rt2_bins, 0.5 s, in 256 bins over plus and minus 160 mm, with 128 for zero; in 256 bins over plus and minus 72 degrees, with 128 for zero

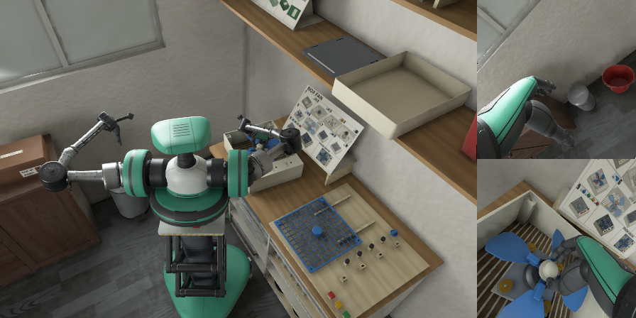R 514 -320 890, 0 -1 -100, 41 -91 1, 39, tips 14 20 124, 24 74 125, 6 73 125, -9 40 64, -21 40 58. L 366 405 1096, 0 0 -100, -91 -42 0, 96, tips 15 12 123, 21 -106 124, 4 -106 125, -13 -107 122, -28 -104 102. Base. Camera -842 -217 2271, 67 1 -74, 1 -100 -1

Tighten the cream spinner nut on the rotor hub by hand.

0 128 128 128 127 128 199 151 128 128 128 128 128 128 128 128 128 128 128 129 128 127 129 128 128 128 128 128 128 0 128 128 128 128 128 128 128 128 128 128 128 128 128 128 128 128 128 128
